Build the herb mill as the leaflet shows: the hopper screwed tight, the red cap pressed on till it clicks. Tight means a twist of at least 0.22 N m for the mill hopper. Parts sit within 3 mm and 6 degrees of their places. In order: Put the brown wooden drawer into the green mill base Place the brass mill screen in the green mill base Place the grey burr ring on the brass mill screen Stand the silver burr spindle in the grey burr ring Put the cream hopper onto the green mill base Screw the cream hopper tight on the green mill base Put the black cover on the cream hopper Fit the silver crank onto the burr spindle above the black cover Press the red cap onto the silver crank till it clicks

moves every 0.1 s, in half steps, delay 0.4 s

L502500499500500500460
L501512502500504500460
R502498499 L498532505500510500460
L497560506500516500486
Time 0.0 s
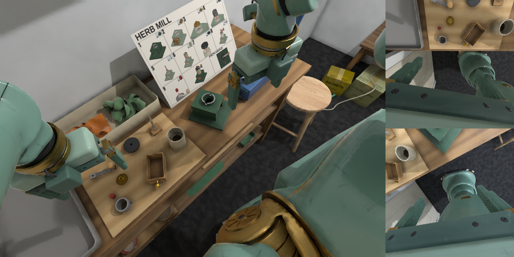C560 R527587322498600500588502548110e593531355 L444592278500600499588500547110e467538208

L497586506500522500500
L496598509500528500500e453578499
L497600511500528500500e455582502
L498592513501526502500
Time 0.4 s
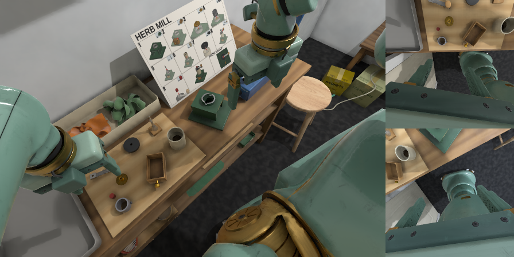C560 R527587322498600500588502548110e593531355 L444602279500600499592500539070e463543208

L500578512501522502500
R502500499 L500556509501516502500
L500536504500510500500
L499518503500506500500
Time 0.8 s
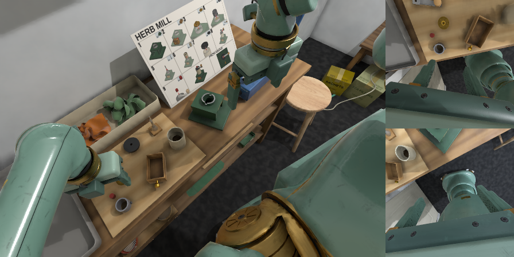C560 R527587322498600500588502548110e593531355 L443621281500600499598500522060e454559209

hold
hold
hold
hold
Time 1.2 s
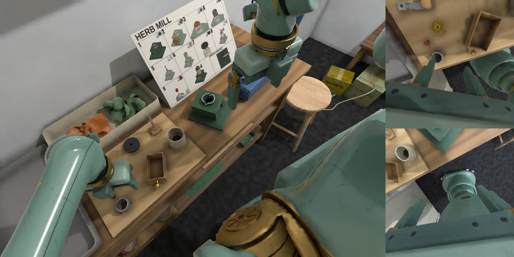C560 R527587322498600500588502548110e593531355 L443630282500600499599500513060e451566210

hold
hold
L502498499
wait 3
B499495500
B498483500
L504496500 B496470500
B495462500
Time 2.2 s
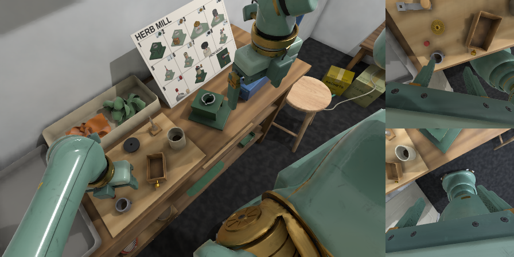C560 R527587322499600500588501548110e593531355 L443630282500600499599500513060e451566210

B495463500
B496472500
B498486500
hold
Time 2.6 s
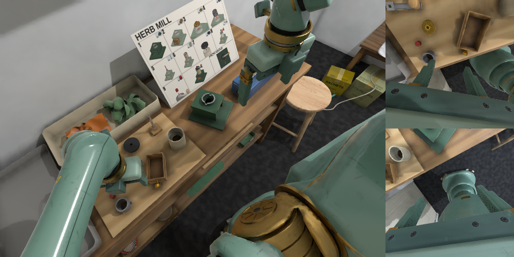C560 R541587327498600500588502548110e603531359 L456630287500600499599500513060e462565214

hold
L500492500
L503488501
L500510500
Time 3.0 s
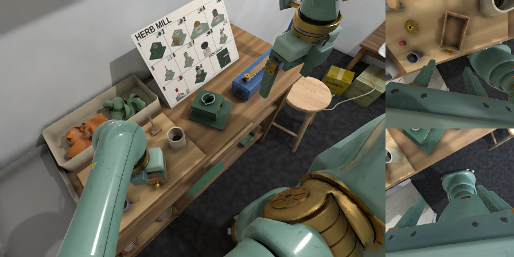C560 R545587329499600500588501548110e610531362 L461630289500600499599500513060e469565217

L498538497
L496554497
L496554497
L499542498
